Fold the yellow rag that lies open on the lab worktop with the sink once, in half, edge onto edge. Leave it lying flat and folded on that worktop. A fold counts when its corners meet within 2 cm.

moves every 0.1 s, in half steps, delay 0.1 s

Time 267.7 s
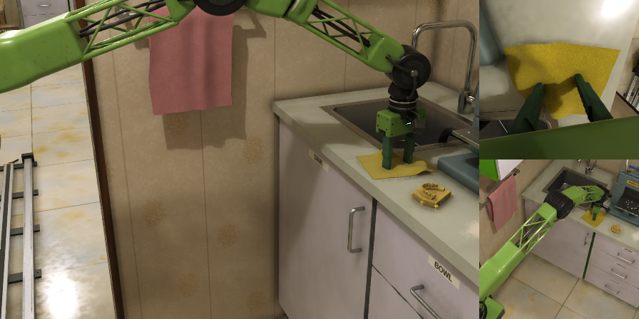C524 R588651581501600500412501453057e485538571

hold
hold
R500498500
R500490500500502500500
R498478499500514500500
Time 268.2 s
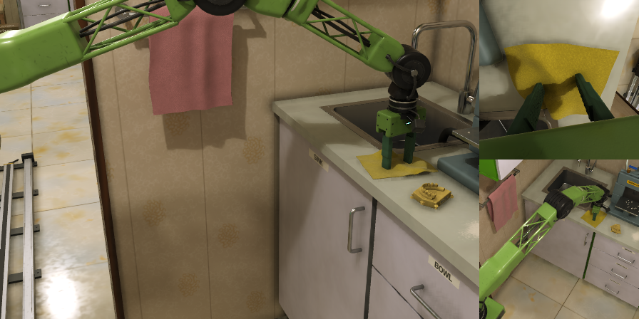C524 R588651581500600500412500453057e485538571

R496468499500526500497
R494468500499532502497
R492472499499536502500
R492478499500536500500
R494484498500534500500
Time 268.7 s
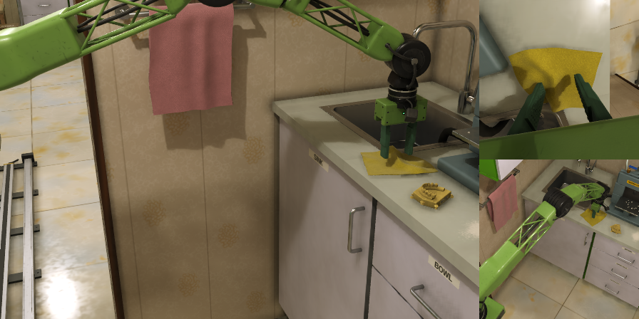C524 R587644581500600500403500475054e483533570

R496494499500522500500
hold
hold
hold
R507500522500496500500
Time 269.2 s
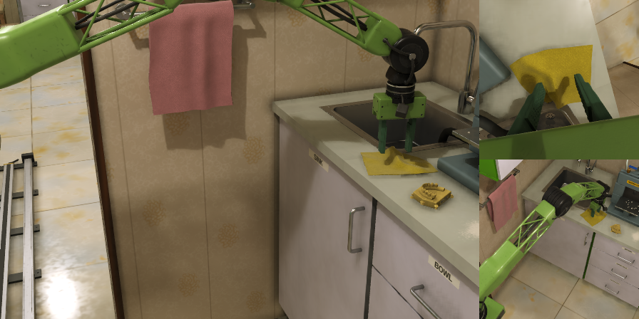C524 R586642580500600500400500491054e482530570

R513502544500492500500
R516512553498490499500
R513518545500492500500
R509524531500494500500
R506532517500496500500
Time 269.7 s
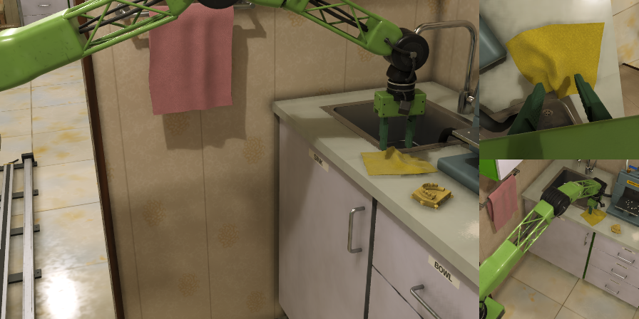C524 R589644590500600500401500485054e483536576

R502534507
R501526503
R500518500
R500516500500500500509
R498508499
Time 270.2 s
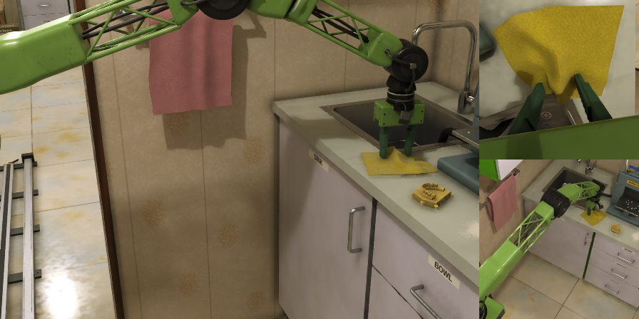C524 R590651593500600500401500483054e485542578

R497506501500500500517
R497506501
R496506500500500500516
R496506500
R494506500500500500516
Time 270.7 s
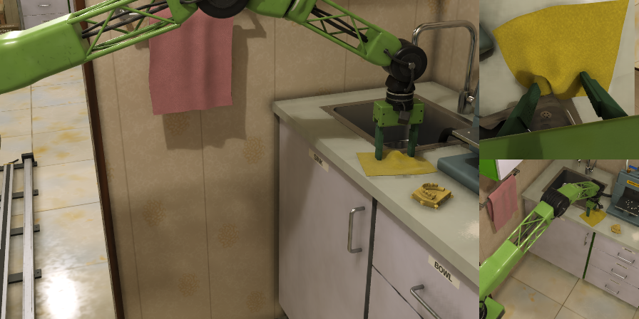C524 R590651593500600500401500483074e485540578

R496506500
R496506500500502500514
R497506501
R497506501
hold
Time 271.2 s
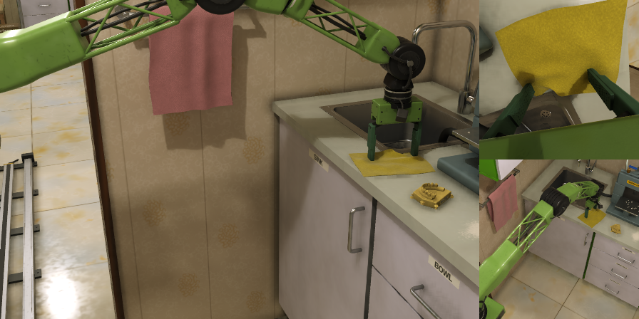C524 R588649593500600500401500484102e484538578

hold
R498498499
R498488499500500500490
R496476494500502500490
R490470488500504500472
R484474479500506500500
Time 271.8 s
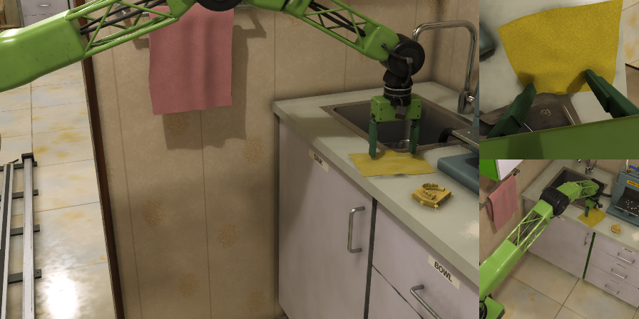C524 R588647592500600500401500484092e483536578

R482478474500508500462
R480486473500510500500
R483494476500508500500
R490498486
R496500494499502502500
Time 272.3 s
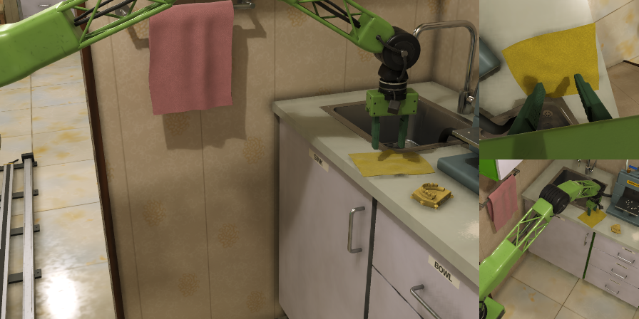C524 R584642587501600500400501491054e480527574

hold
hold
R511510500
R520520499500498500500
R517534500
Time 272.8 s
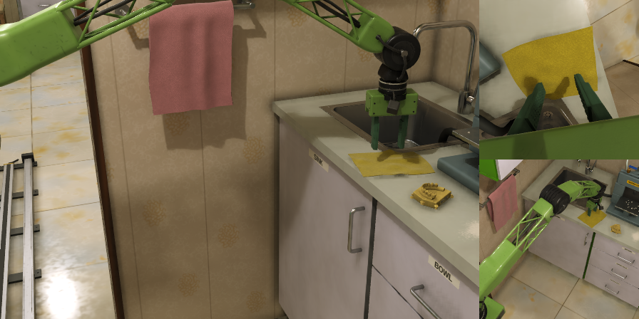C524 R583642585500600500400500492054e481528574

R507534498
R502532501
R502526501
R500518500
R500516500500498500491
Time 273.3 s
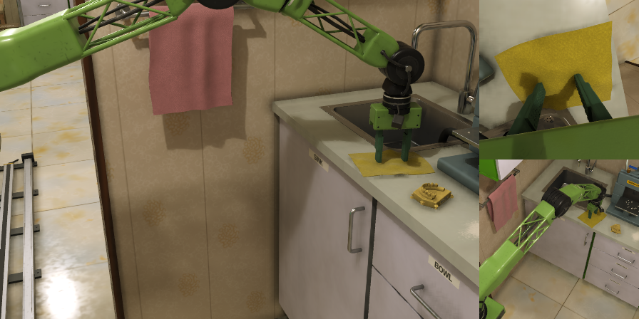C524 R586651585500600500400500492054e483535574

R500512500
R500512500500500500490
R498512499500502500490
R498512499500500500490
R500512500500500500490
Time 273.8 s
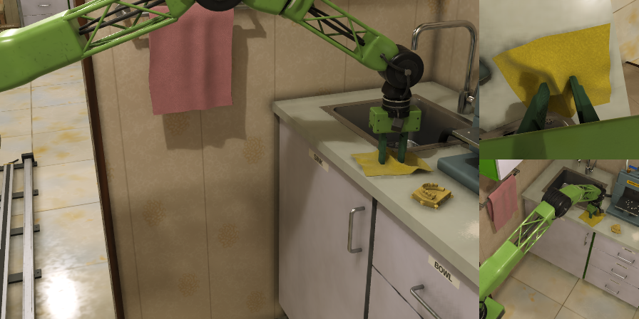C524 R586652585500600500400500491034e484536574

R500512500500500500490
R500512500500500500490
R500512500500500500491
R500512500500500500493
R500512500500500500495
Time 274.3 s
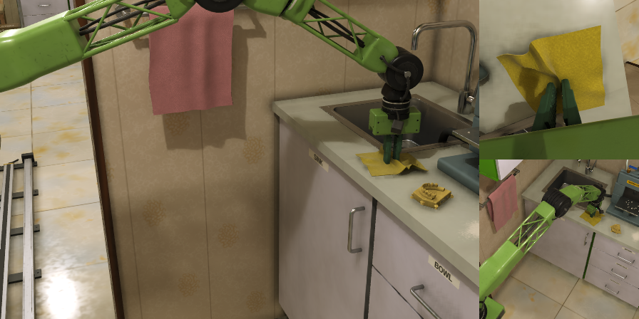C524 R586654585500600500400500491009e484537574

hold
R500510500
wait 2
R500498500
R500484500
R500466500
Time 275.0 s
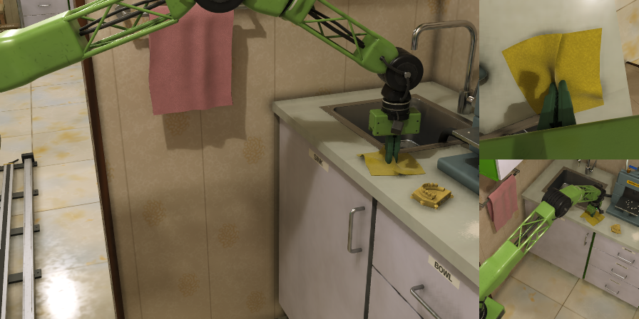C524 R586654585500600500400500491002e484537574

R500454500
R500450500501500498500
R501446498501500496500
R504448495500500494500
R510456491500500494500
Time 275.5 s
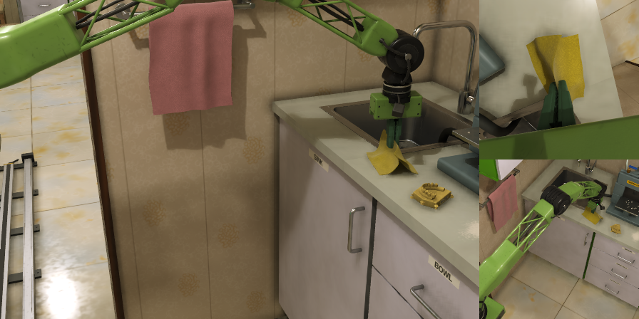C524 R586644585501600500400501491002e481529573

R517468483500500494500
R525480473500500494500
R528490472
R524498475501500496500
R515502484
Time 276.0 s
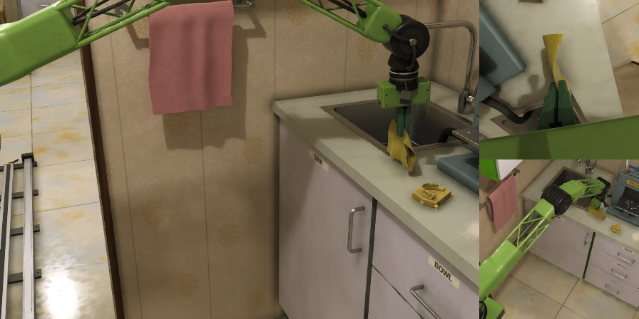C524 R591634580507600500401507491002e480527570

R505500493
hold
hold
hold
hold
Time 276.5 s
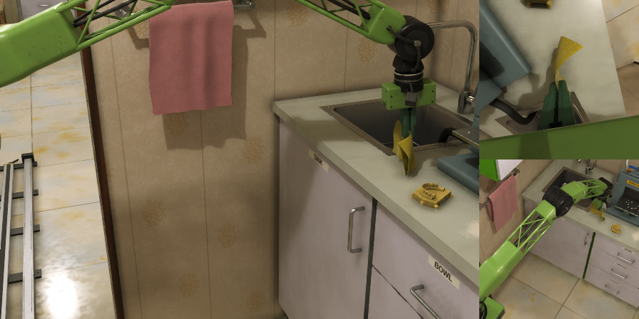C524 R593634578508600501401508491002e481528568

hold
hold
hold
hold
hold
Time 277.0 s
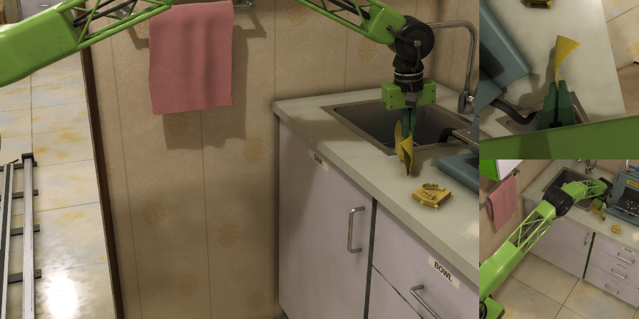C524 R593634578508600501401509491002e481528568

hold
hold
hold
hold
hold
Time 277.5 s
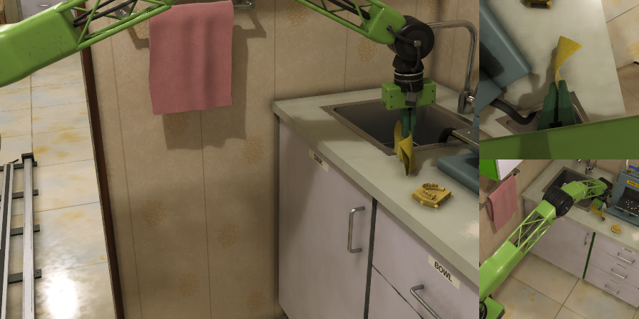C524 R593634578508600501401509491002e481528568

hold
hold
hold
R506500500500490500500
R510500502500480500500
R510504502501476498500
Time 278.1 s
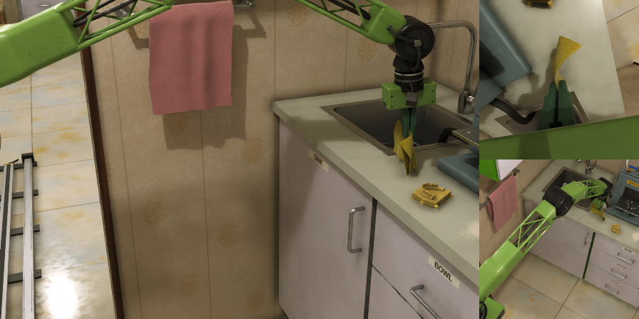C524 R593634578508600501401509488002e481528568

R506506500500478494500
R496510499501488492500
R484516496503496493500
R475524493504500489500
R469532490504500484500
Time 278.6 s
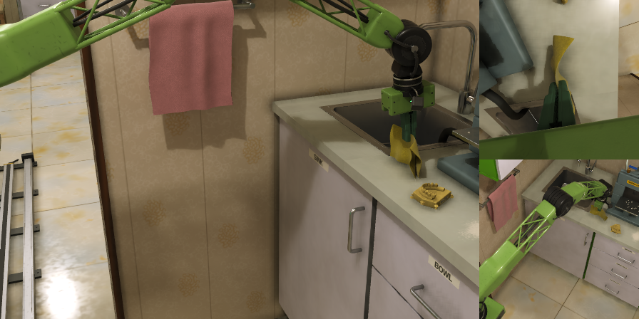C524 R593636578513599504404513474002e480526567

R463534490505500482500
R463532490503500486500
R477520493503500493500
R492508499
hold
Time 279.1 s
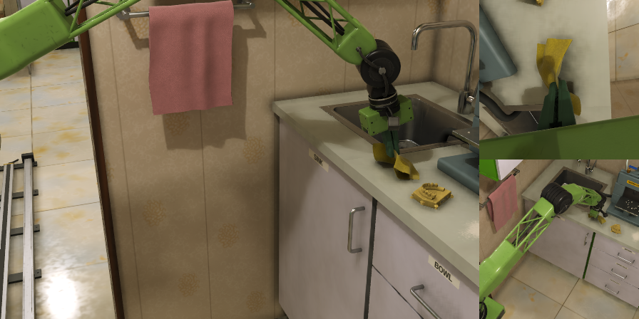C524 R585644575525597507407526475002e475516565

hold
hold
hold
R488512498501500496500
R477524493500500494500
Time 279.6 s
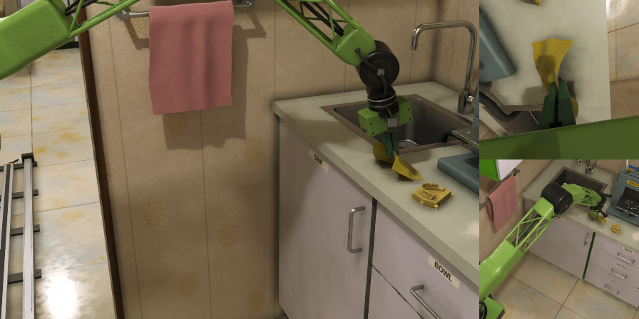C524 R585645575525596507407526475002e475516565

R471528491500500494500
R473526492502500494500
R477518493
R481514493
R486510497
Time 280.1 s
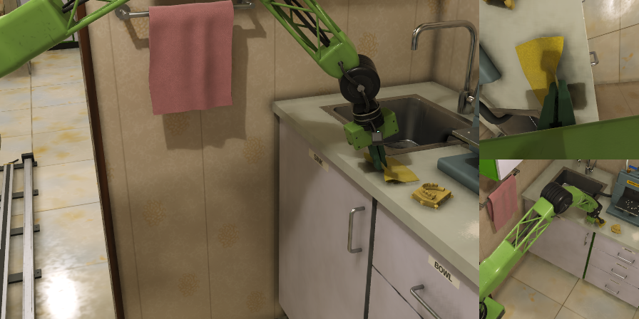C524 R578651573530595508408531475002e474513564

R491508496
R496502499
hold
hold
R494498500497500507510
R486496497496500516520
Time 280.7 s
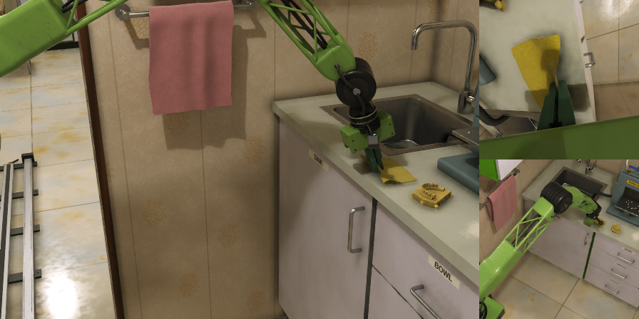C524 R576653573530595508408531475002e474513563

R481496495495500519500
R477498498494500521511
R478498507494500521500
R478500513495500519500
R476498519494500515500
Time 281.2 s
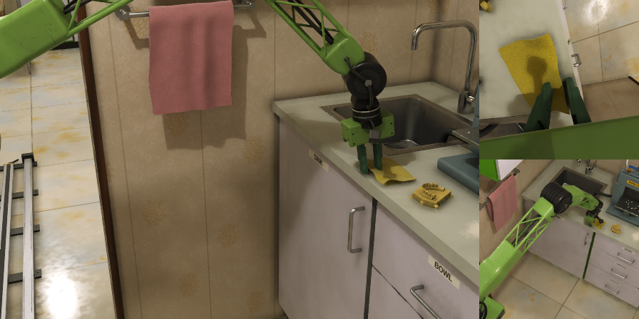C524 R571652573513599504404513474025e475515565

R474500524495500513503
R473500526498500510500
R477500521499500508500
R476494517
R478488513499500504509
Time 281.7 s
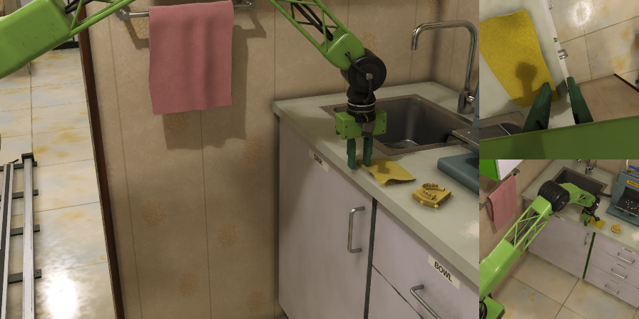C524 R564652579502600501403502474028e474515570

R480472507
R483456504499500502518
R484436498
R485418494500500500527
R488410491
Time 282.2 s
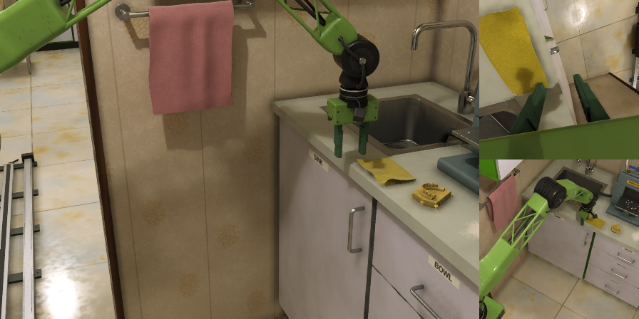C524 R559642581500600500403500474054e469506571

R493410491500500500523
R497428492
R498448493
R501472496
hold
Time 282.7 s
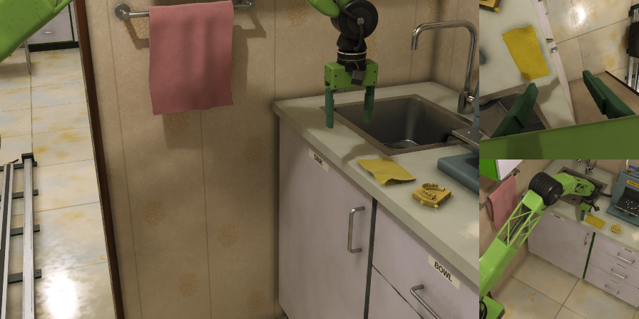C524 R557621578501600500403501474084e461494569

hold
hold
hold
hold
hold
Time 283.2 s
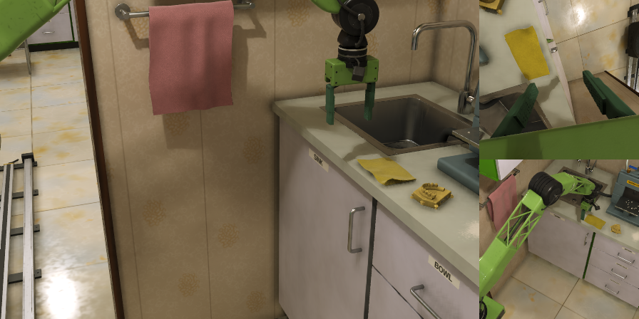C524 R557620578500600500403500474084e461494569

hold
hold
hold
hold
hold
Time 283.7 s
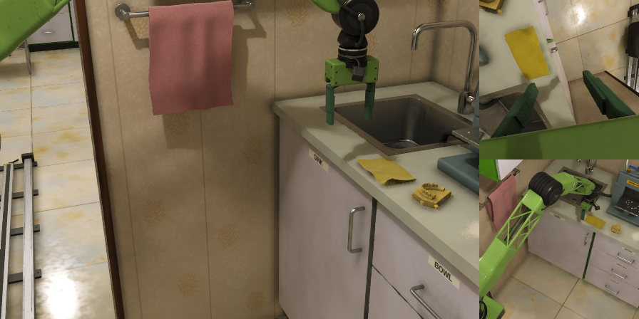C524 R557620578500600500403500474084e461494569

done
